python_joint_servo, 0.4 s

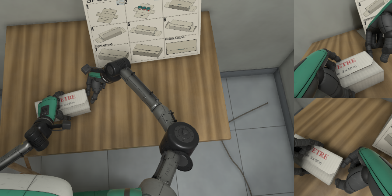R joints 65 32 -70 71 89 -64 21, 525 -67 41, -56 35 -75, 82 37 -44, 18, tips 15 23 125, 15 70 125, 6 43 74, -10 40 66, -21 39 59. L joints 27 32 -57 110 -12 -59 86, 498 31 30, 30 -31 -90, -95 -20 -25, 55, tips 15 1 125, 14 -92 125, 6 -45 63, -11 -43 56, -22 -42 51. Torso joints 240. Base. Camera 63 -249 1241, 35 -2 -94, -7 -100 0
right.servo_j([1.126, 0.560, -1.223, 1.233, 1.556, -1.109, 0.372])
right.gripper.move(0.018)
right.move_thumb(0.015, 0.023, 0.125)
right.move_index(0.015, 0.070, 0.125)
right.move_middle(0.006, 0.043, 0.074)
right.move_ring(-0.010, 0.040, 0.066)
right.move_little(-0.021, 0.039, 0.059)
left.servo_j([0.479, 0.563, -0.989, 1.926, -0.204, -1.038, 1.508])
left.gripper.move(0.055)
left.move_thumb(0.015, 0.001, 0.125)
left.move_index(0.014, -0.092, 0.125)
left.move_middle(0.006, -0.045, 0.063)
left.move_ring(-0.011, -0.043, 0.056)
left.move_little(-0.022, -0.042, 0.051)
torso.move(0.240)
base.move(0.000, 0.000, 0.000)

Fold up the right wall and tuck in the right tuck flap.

right.servo_j([1.141, 0.631, -1.228, 1.285, 1.604, -1.123, 0.352])
right.gripper.move(0.020)
right.move_thumb(0.015, 0.024, 0.125)
right.move_index(0.016, 0.072, 0.126)
left.servo_j([0.479, 0.558, -0.994, 1.923, -0.217, -1.033, 1.508])
left.gripper.move(0.058)
left.move_thumb(0.015, 0.004, 0.125)
left.move_index(0.013, -0.095, 0.126)
left.move_little(-0.021, -0.042, 0.051)
torso.move(0.239)
